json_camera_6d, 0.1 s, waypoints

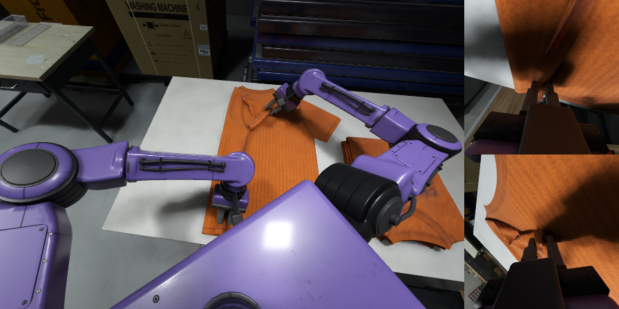R 168 -201 751, -46 20 86, 68 71 20, 23. L -22 198 529, -18 80 58, 98 18 5, 18. Base. Head -32 60. Camera 584, 0 -50 -87
{"right": {"position": [0.168, -0.201, 0.751], "rotation": [0.574, -0.676, 0.463, 0.677, 0.709, 0.196], "gripper": 0.023}, "left": {"position": [-0.022, 0.198, 0.529], "rotation": [0.069, -0.576, 0.815, 0.982, 0.184, 0.047], "gripper": 0.018}, "base": [0.000, 0.000, 0.000], "head": [-0.550, 1.049]}

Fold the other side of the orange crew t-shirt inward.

{"right": {"position": [0.180, -0.197, 0.744], "rotation": [0.578, -0.673, 0.461, 0.675, 0.712, 0.193], "gripper": 0.023}, "left": {"position": [-0.010, 0.197, 0.525], "rotation": [0.100, -0.572, 0.814, 0.989, 0.147, -0.018], "gripper": 0.018}, "base": [0.001, 0.000, 0.000], "head": [-0.542, 1.046]}
